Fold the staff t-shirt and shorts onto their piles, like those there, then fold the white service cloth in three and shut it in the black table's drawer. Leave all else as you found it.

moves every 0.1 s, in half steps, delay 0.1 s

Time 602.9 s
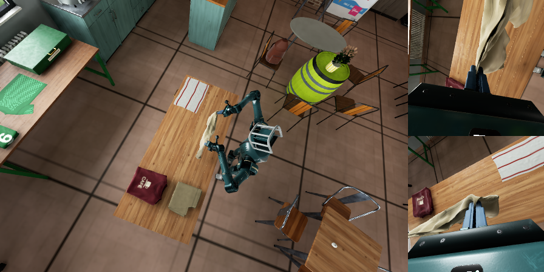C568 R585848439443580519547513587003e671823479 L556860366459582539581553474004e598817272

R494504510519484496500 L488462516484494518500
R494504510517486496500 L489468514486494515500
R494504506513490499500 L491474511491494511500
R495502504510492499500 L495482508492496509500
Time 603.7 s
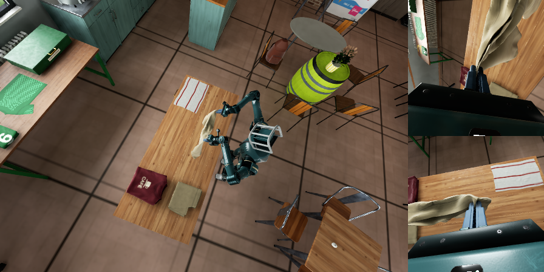C568 R583850442442578525533494594003e670823479 L553849370443579523573561471004e600807284

hold
hold
hold
hold
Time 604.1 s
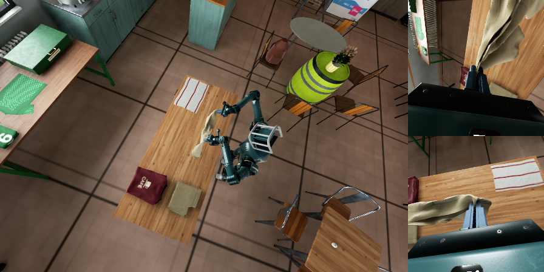C568 R583850442442578525533494594003e670823479 L553849370443579523573561471004e600807284

hold
hold
hold
hold
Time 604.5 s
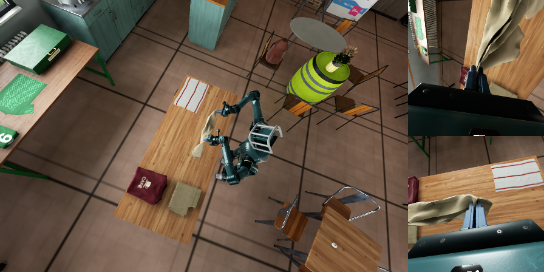C568 R583850442442578525533494594003e670823479 L553849370443579523573561471004e600807284

hold
hold
hold
hold
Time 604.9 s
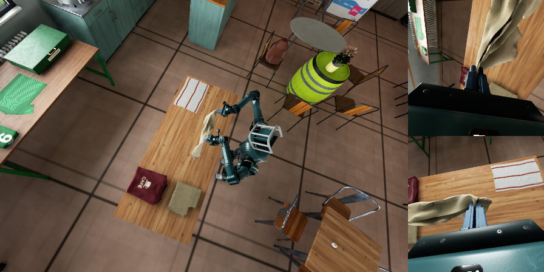C568 R583850442442578525533494594003e670823479 L553849370443579523574561471004e600807284

hold
hold
hold
hold
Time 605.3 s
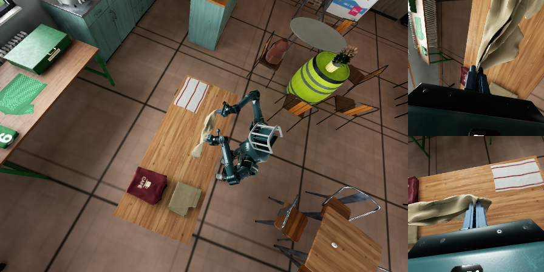C568 R583850442442578525533494594003e670823479 L553849370443579523574561471004e600807284

hold
hold
hold
hold
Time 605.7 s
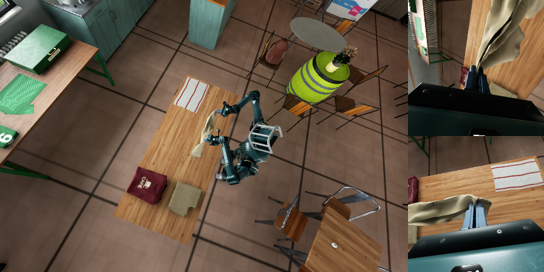C568 R583850442442578525533494594003e670823479 L553849370443579523573561471004e600807284

hold
hold
hold
hold
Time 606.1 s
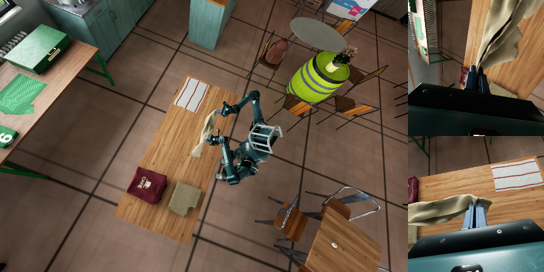C568 R583850442442578525533494594003e670823479 L553849370443579523573561471004e600807284

hold
hold
hold
hold
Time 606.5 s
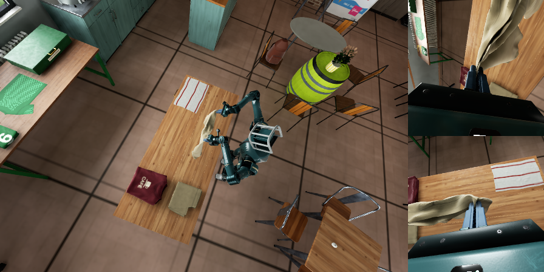C568 R583850442442578525533494594003e670823479 L553849370443579523573561471004e600807284

hold
hold
hold
hold
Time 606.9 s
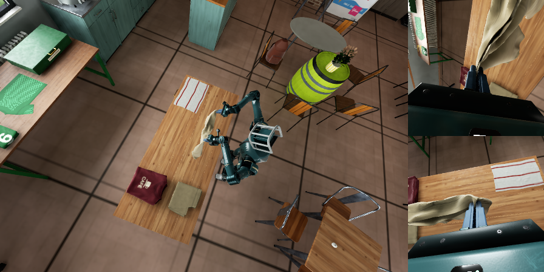C568 R583850442442578525533494594003e670823479 L553849370443579523573561471004e600807284

hold
hold
hold
hold
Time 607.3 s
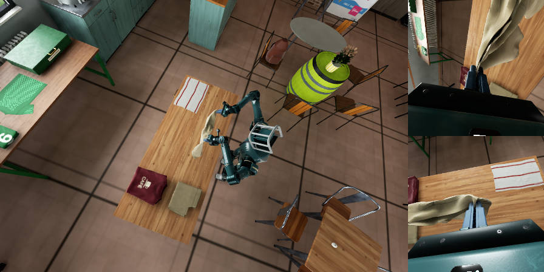C568 R583850442442578525533494594003e670823479 L553849370443579523573561471004e600807284

hold
hold
R493498503502500501500 L492500502501500503500
R485496509 L482498505
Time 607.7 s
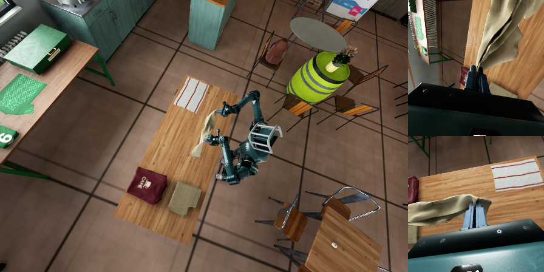C568 R583850442442578525533494594003e670823479 L553849370443579523573561471004e600807284

R475494513503498502500 L473498509501500503500
R466494516 L464498512501500506500
R458492521504498505500 L454498516503500507500e491502518
R452492524506498506500 L446496518503500507500e490502522
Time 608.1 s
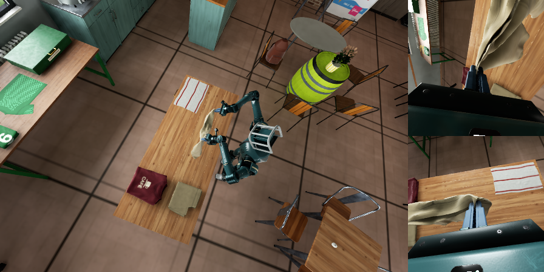C568 R578849444441577526532493594003e668823478 L547849372441577523572563471004e598808286

R449492524506496506500 L444496521503500507500e484506525
R447494523504496505500 L442498520503500507500e482510524
R446492525506498506500 L442496520504500509500e484510525
R446494525506498506500 L443496518504500509500e484510525
